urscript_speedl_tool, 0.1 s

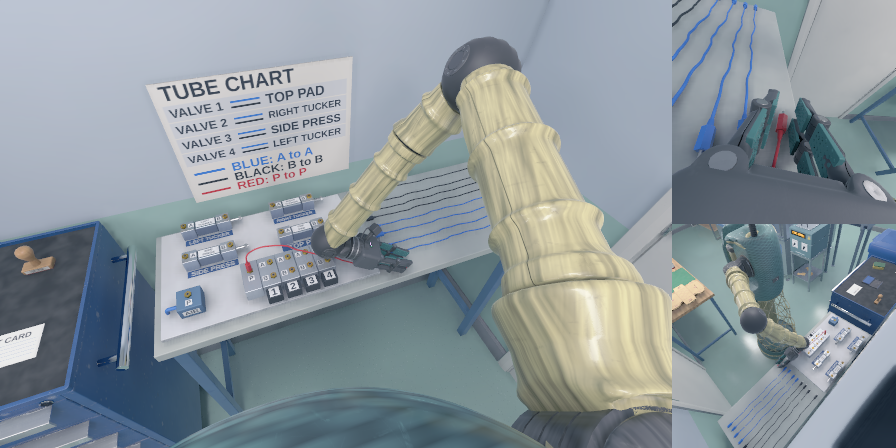R 182 734 545, 88 46 8, 10 0 -100, 24. Base. Head -18 47. Camera 765, 0 73 68, 100 0 0

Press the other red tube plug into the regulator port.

speedl(in_tool([0.000, 0.010, 0.000, -0.03, 0.02, -0.06]), a=5)
rq_move(222)
set_base([0.000, 0.000, 0.00])
set_head([0.00, 0.00])
